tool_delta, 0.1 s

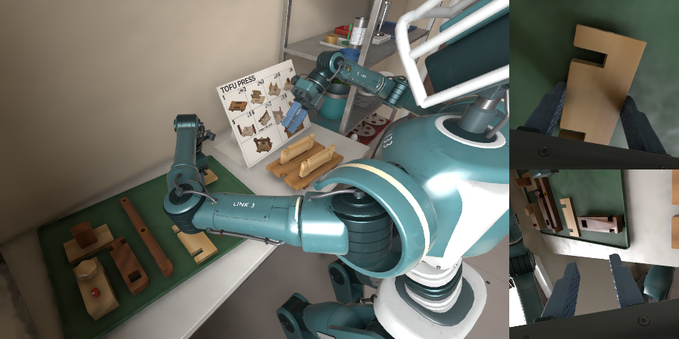R 114 394 666, -52 71 -48, 52 71 48, 34. L -175 601 650, -1 100 0, 64 0 -77, 59. Base. Camera 1448, 2 64 76, 100 -3 0

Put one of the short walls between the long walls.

R500500500 L500499486500500500490 B500500500
